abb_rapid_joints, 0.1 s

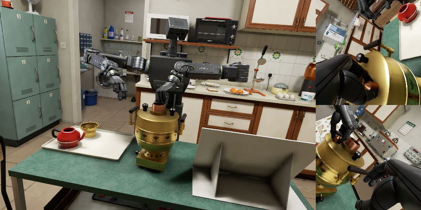R joints 122 76 -123 129 74 -27 23, 484 -191 281, 29 24 -93, 71 59 37, 36, tips 13 15 105, 20 64 106, 5 64 105, -8 33 56, -18 33 50. L joints 99 35 -94 119 59 -62 40, 498 8 268, 25 10 -96, -64 76 -9, 5, tips 11 -27 104, 14 -51 106, 6 -38 53, -9 -36 46, -18 -35 42. Torso joints 701. Base. Camera 1371 96 532, -95 -12 -29, -15 99 8
T_ROB_R: MoveAbsJ [121.6,76.2,-122.9,128.6,74.5,-26.9,23.1], vmax, fine, tool0;
T_ROB_R: g_MoveTo 36.2;
T_ROB_R: Set_thumb [12.7,15.0,104.6];
T_ROB_R: Set_index [20.3,63.6,105.5];
T_ROB_R: Set_middle [5.2,64.0,105.4];
T_ROB_R: Set_ring [-8.4,33.5,55.6];
T_ROB_R: Set_little [-17.7,32.6,50.3];
T_ROB_L: MoveAbsJ [98.9,34.5,-93.6,118.6,59.0,-61.9,40.2], vmax, fine, tool0;
T_ROB_L: g_MoveTo 4.7;
T_ROB_L: Set_thumb [11.3,-26.8,103.9];
T_ROB_L: Set_index [13.9,-50.7,105.8];
T_ROB_L: Set_middle [5.8,-37.6,53.1];
T_ROB_L: Set_ring [-8.5,-36.0,46.5];
T_ROB_L: Set_little [-18.3,-34.8,42.3];
Set_torso [701.1];
Set_base [0.0,0.0,0.0];

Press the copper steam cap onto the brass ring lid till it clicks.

T_ROB_R: MoveAbsJ [121.7,76.3,-122.9,128.7,74.3,-26.9,23.2], vmax, fine, tool0;
T_ROB_R: g_MoveTo 36.4;
T_ROB_R: Set_thumb [12.9,14.9,104.5];
T_ROB_R: Set_index [20.2,63.2,105.5];
T_ROB_R: Set_middle [5.3,64.6,105.6];
T_ROB_R: Set_ring [-8.4,33.5,55.7];
T_ROB_R: Set_little [-17.6,32.6,50.3];
T_ROB_L: MoveAbsJ [99.1,34.5,-93.5,118.7,59.1,-62.1,40.2], vmax, fine, tool0;
T_ROB_L: g_MoveTo 0.0;
T_ROB_L: Set_thumb [14.7,-50.8,93.7];
T_ROB_L: Set_index [17.9,-24.3,92.8];
T_ROB_L: Set_middle [5.8,-37.7,53.1];
T_ROB_L: Set_ring [-8.9,-35.4,47.0];
T_ROB_L: Set_little [-18.0,-34.8,42.2];
